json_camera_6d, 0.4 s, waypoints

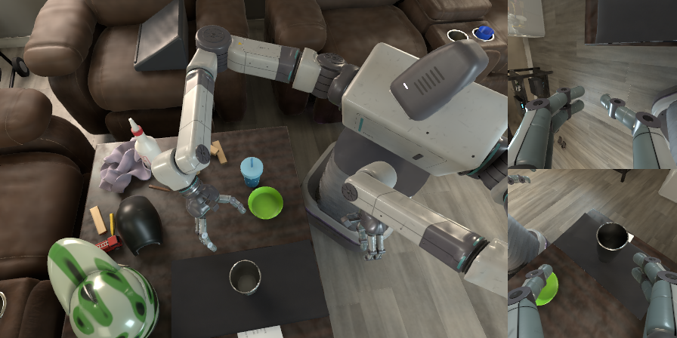R -78 162 788, 50 72 48, -62 69 -38, 115, tips 0 -67 146, 12 65 147, -12 66 147. L 325 234 808, 8 89 44, -10 -43 90, 22, tips 0 20 145, 12 -19 146, -12 -19 147. Camera 1060, 0 -49 -87
{"right": {"position": [-0.078, 0.162, 0.788], "rotation": [0.600, 0.104, -0.793, -0.621, 0.686, -0.379], "gripper": 0.115, "thumb": [0.000, -0.067, 0.146], "index": [0.012, 0.065, 0.147], "middle": [-0.012, 0.066, 0.147]}, "left": {"position": [0.325, 0.234, 0.808], "rotation": [-0.991, 0.120, -0.056, -0.103, -0.432, 0.896], "gripper": 0.022, "thumb": [0.000, 0.020, 0.145], "index": [0.012, -0.019, 0.146], "middle": [-0.012, -0.019, 0.147]}}

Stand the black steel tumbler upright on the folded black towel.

{"right": {"position": [-0.090, 0.109, 0.787], "rotation": [0.600, 0.105, -0.793, -0.619, 0.690, -0.377], "gripper": 0.116, "thumb": [0.000, -0.067, 0.145], "index": [0.012, 0.065, 0.147], "middle": [-0.012, 0.066, 0.147]}, "left": {"position": [0.325, 0.234, 0.808], "rotation": [-0.991, 0.121, -0.056, -0.103, -0.432, 0.896], "gripper": 0.022, "thumb": [0.000, 0.020, 0.145], "index": [0.012, -0.019, 0.146], "middle": [-0.012, -0.019, 0.147]}}
